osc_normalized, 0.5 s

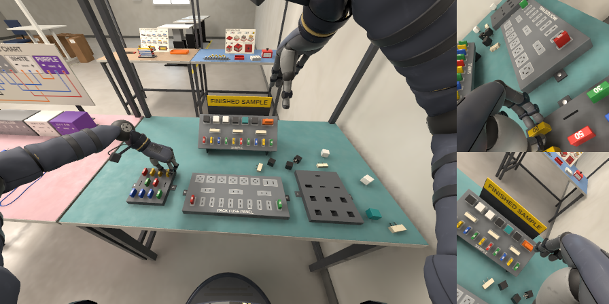R 494 -123 399, 0 0 -100, 100 0 0, 96, tips 15 -12 123, 21 106 124, 4 106 125, -13 107 122, -28 104 102. L 526 256 47, 0 0 -100, 6 100 0, 13, tips 15 -33 124, 24 -60 125, 6 -61 125, -10 -40 66, -21 -39 60. Base. Head 0 45. Camera 132 0 556, 71 0 -71, 0 -100 0

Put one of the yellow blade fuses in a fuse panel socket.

[0.000, 0.000, 0.000, 0.000, 0.000, 0.000, -1.00, 0.000, 0.000, 0.000, 0.000, 0.000, 0.000, 0.000, 0.000, 0.000, 0.000, 0.000, 0.000, 0.000, 0.000, 0.000, 0.001, -0.001, -0.012, 0.000, 0.000, 0.000, 0.88, 0.000, -0.026, 0.000, 0.000, 0.022, -0.003, -0.004, 0.026, 0.001, 0.000, 0.000, 0.000, 0.000, 0.000, 0.000, 0.000, 0.000, 0.000, 0.000, 0.000]
